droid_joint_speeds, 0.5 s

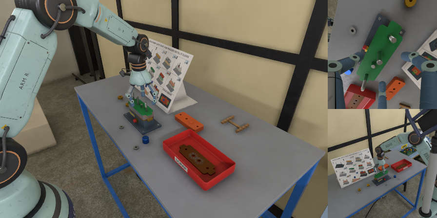R joints -30 29 90 -3 54 24, 468 275 111, 2 2 -100, 99 13 2, 87, tips 0 -51 147, 45 26 147, -45 26 146. Torso joints 307. Base. Camera 201 -495 568, 36 76 -53, 89 -45 -4

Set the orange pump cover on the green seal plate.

[0.28, 0.16, -0.50, 0.03, 0.34, -0.30, 0.38, 0.000, 0.000, 0.000, 0.000, 0.000, 0.000, 0.000, 0.000, 0.000, 0.000, 0.000, 0.000, 0.000]
